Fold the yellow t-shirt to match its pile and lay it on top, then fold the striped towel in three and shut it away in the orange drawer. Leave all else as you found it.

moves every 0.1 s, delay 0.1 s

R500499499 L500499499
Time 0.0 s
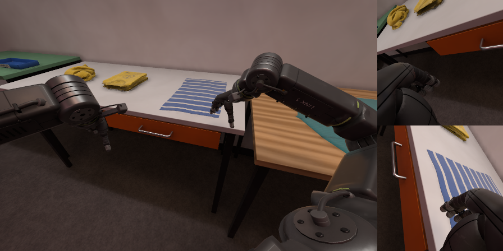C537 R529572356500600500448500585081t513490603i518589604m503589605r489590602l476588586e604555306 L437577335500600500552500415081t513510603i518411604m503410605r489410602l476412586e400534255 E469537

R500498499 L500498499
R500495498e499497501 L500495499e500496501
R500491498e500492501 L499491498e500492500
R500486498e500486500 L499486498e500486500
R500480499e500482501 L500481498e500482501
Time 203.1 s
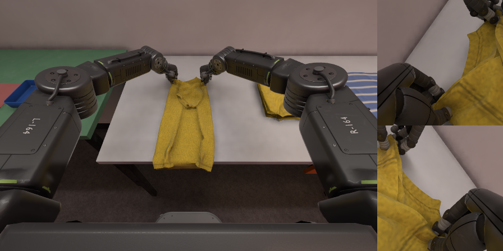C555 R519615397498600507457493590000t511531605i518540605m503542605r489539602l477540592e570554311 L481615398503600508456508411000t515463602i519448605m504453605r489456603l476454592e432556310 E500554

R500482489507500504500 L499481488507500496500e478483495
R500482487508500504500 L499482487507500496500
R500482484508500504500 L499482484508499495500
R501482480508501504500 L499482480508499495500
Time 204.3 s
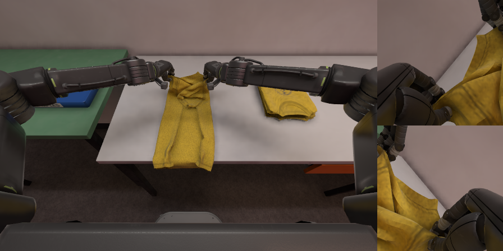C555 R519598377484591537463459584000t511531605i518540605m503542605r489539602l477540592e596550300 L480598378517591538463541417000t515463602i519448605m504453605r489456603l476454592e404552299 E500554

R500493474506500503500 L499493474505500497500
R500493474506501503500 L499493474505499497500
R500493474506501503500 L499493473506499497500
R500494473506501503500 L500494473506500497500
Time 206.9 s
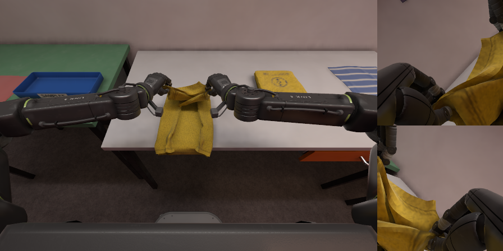C555 R519593356478583552468444576000t511531605i518540605m503542605r489539602l477540592e607557292 L480594358523582552467557424000t515463602i519448605m504453605r489456603l476454592e393561288 E500554

B441500500
B446500500
B455500500
B467500500
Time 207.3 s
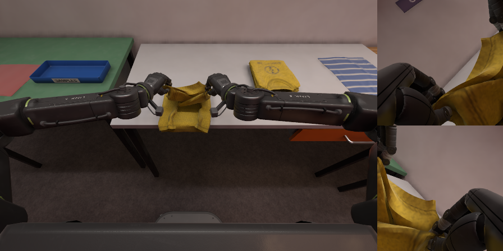C555 R519594358478583552468444576000t511531605i518540605m503542605r489539602l477540592e606557293 L480594359523582552467557425000t515463602i519448605m504453605r489456603l476454592e393561290 E500554

B481500500
hold
hold
hold
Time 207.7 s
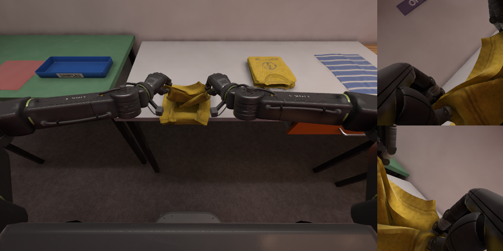C555 R519594357479583551468444577000t511531605i518540605m503542605r489539602l477540592e606557292 L480595359523582552467557424000t515463602i519448605m504453605r489456603l476454592e393561289 E500554

hold
hold
hold
hold
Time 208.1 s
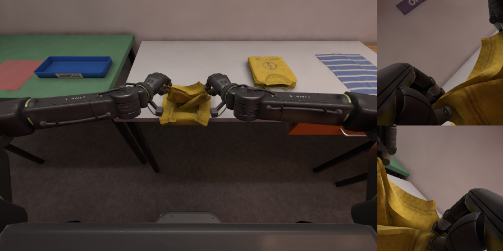C555 R519594357478583552468444576000t511531605i518540605m503542605r489539602l477540592e606557292 L480594358523582552467557424000t515463602i519448605m504453605r489456603l476454592e393561289 E500554

hold
hold
hold
hold
R501504493504501501500 L499504494504499498500
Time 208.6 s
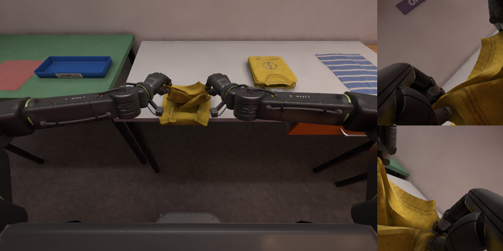C555 R519594357478583552468444576000t511531605i518540605m503542605r489539602l477540592e606557292 L480594358523582552467557424000t515463602i519448605m504453605r489456603l476454592e393561289 E500554

R501509488508502503500 L498508489508499497500
R501512484511502504500 L498512485510498496500
R501513484512502505500 L498512484511498496500
R501513485512502505500 L499513485511498495500
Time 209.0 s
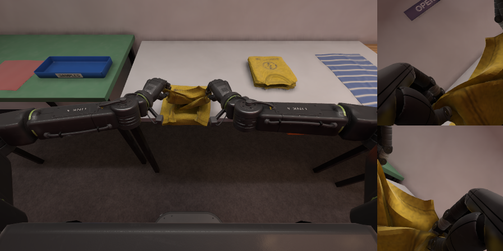C555 R519597353477576561472435570000t511531605i518540605m503542606r489539602l477540592e608565289 L480597354525576561471565430000t515463602i519448605m504453605r489456603l476454592e392568285 E500554

R500514485512502505500 L498513487512498495500
R500514486512502505500 L498514488512498495500
R500515487511502504500 L499514488511498495500
R500515489511502504500e495520496 L499514489510498496500
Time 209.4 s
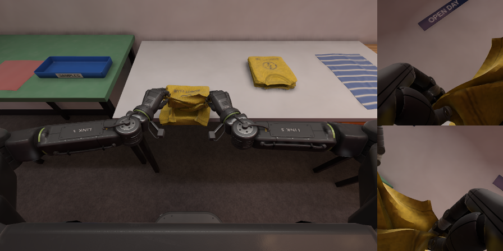C555 R519602349474565572478424561000t511531605i518540605m503542606r489539602l477540592e608574286 L479602351527565571477576440000t515463602i519448605m504453605r489456603l476454592e391577281 E500554

R500515490510502504500 L500514489510498496500
R500515490510502503500 L500515490510498497500
R500515490510502503500 L500516490510498496500e506517495
R499516491510502503500 L500516491510498496500
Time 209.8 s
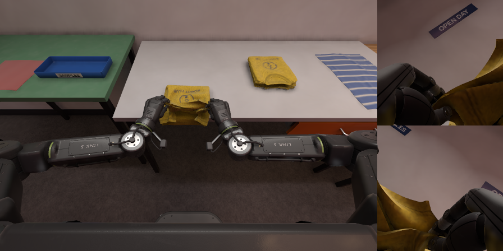C555 R519607346474554580482416552000t511531605i518540605m503542606r489539602l477540592e606580285 L479607348528554579482584449000t515463602i519448605m504453605r489456603l476454592e393583278 E500554

R499516491510502504500e491524493 L500516492510498497500
R500516492510502503500e492525491 L501516493510498497500
R500515493509502503500e492524490 L501516493509498497500
R500511495506502502500 L500511494
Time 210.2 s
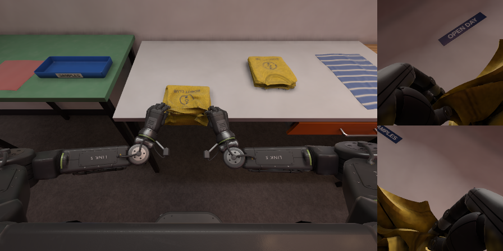C555 R519612343474544586487410542000t511531605i518540605m503542606r489539602l477540592e603588282 L479612345528543586486590459000t515463602i519448606m504453605r489456603l476454592e395589277 E500554

hold
L500501499501500500500
hold
hold
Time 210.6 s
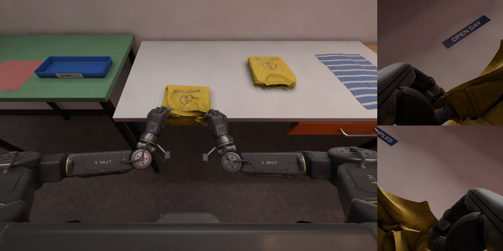C555 R519614343474541587489409540000t511531605i518540605m503542606r489539602l477540592e602591281 L479614345528541587487591461000t515463602i519448606m504453605r489456603l476454592e396591277 E500554

L500499499
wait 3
Rt504518493i499492496m500496498r500503501l499503501 Lt499492497i499509497m500503498r500498500l500498500
Rt502503498i500505501m500507500r500509501l498513502 Lt498505501i499501499m499495500r500491500l499493501
Rt502489500i500517502m500516500r500519501l499523501 Lt497517503i499492500m499488500r500488500l500486501
Rt502485500i500519501m500519500r500517500l500517499 Lt498520503i499490500m500487500r500486500l501485500
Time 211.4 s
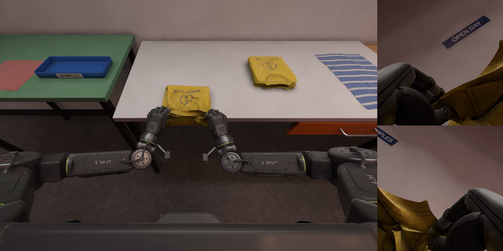C555 R519614343474541587488409540000t511532604i518543605m503546606r489544603l475547593e602591281 L479614345528541587487591461004t514466602i518448605m503450605r489451603l476450592e396591277 E500554

Rt501484501i499520499m500514500r501511499l502511498 Lt499517502i500490500m500490500l501489499
Rt500492500i500510498m500506499r501508499l502505498 Lt500508500i500496500r500493500
Ri500503499r500505500 Lt500502500
hold
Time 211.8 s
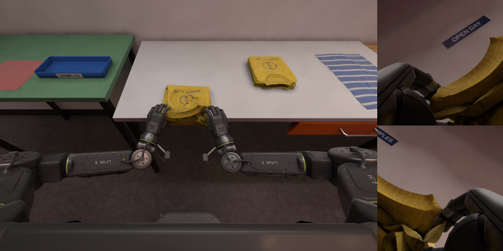C555 R519614343474541587488409540033t513517604i518563605m503562605r490560602l477562592e602591281 L479614345528541587487591461033t513484605i518438605m503438605r489439603l477437592e396591277 E500554

Rl500501500
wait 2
Ri500501500
Rt500506499i500498500m500499500r500495500l500495500
Rt501512498i500495500m500498500
Rt501517496i500492499m500496499
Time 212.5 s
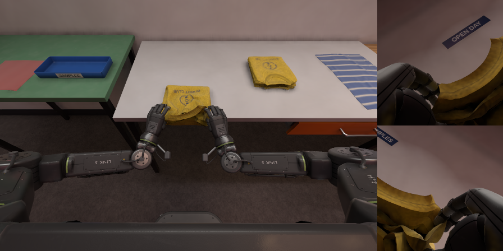C555 R519614343474541587488409540027t513521604i518560605m503561605r489559602l477560591e602591281 L479614345528541587487591461033t513483605i518438605m503438605r489438603l477437592e396591277 E500554

Rt501511498r500498500l500498500
Rt500503500i500497500m500497500r500497500l500497500
Rt500497502r500496500l500496500
Rt499495502i500501501
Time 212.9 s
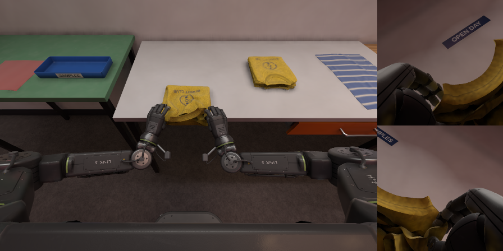C555 R519614343474541587489409540013t513530602i518554605m503558604r489555602l477557591e602591281 L479614345528541587487591461033t513483605i518438605m503438605r489438603l477437592e396591277 E500554

Rm500498500r500497500l500497500
Rr500497500l500497500
R500499498
R500498493t500499501e502504495 L500498494
R500498488t500498501e504508488 L500497488
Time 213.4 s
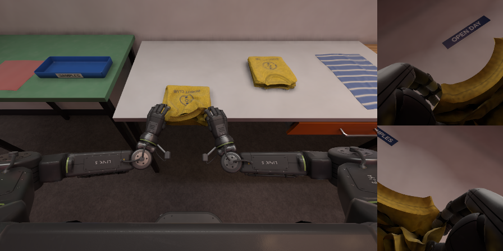C555 R519614343474541587489409540016t513527604i518555605m503556605r489551602l477553591e603591281 L479614345528541587487591461033t513483605i518438605m503438605r489438603l477437592e396591277 E500554

R500497483e505511483 L500497482
R500497480m500499501r500499500l500499500e505512481 L500497480
R500497479e505512481 L500498479
R500498479t500497500i500501500m500501500r500506500l500506500e504512480 L500498478e495505488
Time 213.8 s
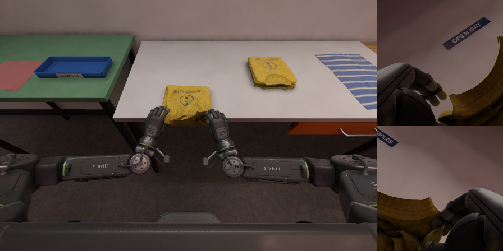C555 R519613337474541587488409540018t513525604i518555605m503556605r489550602l477552591e604595275 L479613339528541587487591461033t513483605i518438605m503438605r489438603l477437592e394591274 E500554

R500499478t500492500i500506500m500506500r500509500l501509500e504512479 L500499477e495508484
R500500476l500509500e503512478 L500499476e496508483
R500500474i500505500r500507500l500507500e503512477 L499500475e496508483
R500500474e503512476 L499500474e496509481
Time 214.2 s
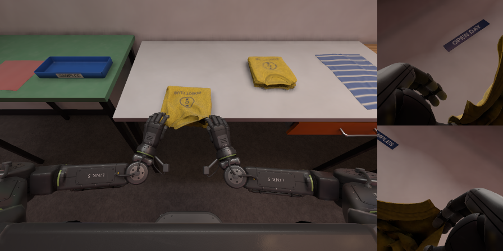C555 R519613329474541587488409540030t513518604i518560605m503561605r489559602l477561592e606599267 L479613331528541587487591461033t513483605i518438605m503438605r489437603l477437592e393594269 E500554

R499501473e502510478 L499501474e496510478
R499501473e502509480 L500501474e497510477
R499501480e501506486 L500501481e498507484
hold
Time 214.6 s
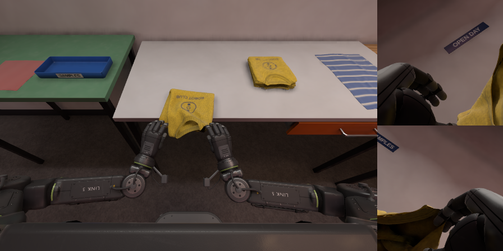C555 R519613320474541587488409540032t513517604i518561605m503562606r489562602l477564592e607602260 L479613322528541587487591461033t513483605i518438605m503438605r489437603l477437592e391597261 E500554

L500500497
hold
hold
hold
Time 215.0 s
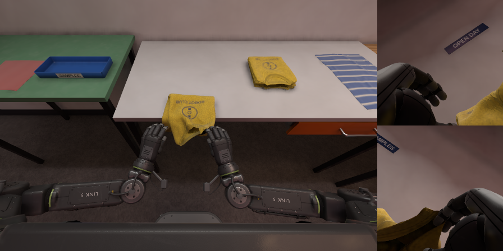C555 R519613319474541587488409540032t513517604i518561605m503562605r489562602l477564592e606603259 L479613321528541587487591461033t513483605i518438605m503438605r489437603l477437592e391597261 E500554

hold
hold
hold
hold
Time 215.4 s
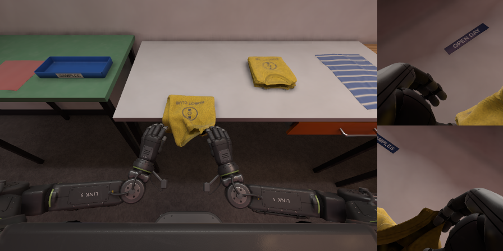C555 R519613319474541587488409540032t513517604i518561605m503562605r489562602l477564592e606603259 L479613321528541587487591461033t513483605i518438605m503438605r489437603l477437592e391597261 E500554

hold
hold
hold
hold
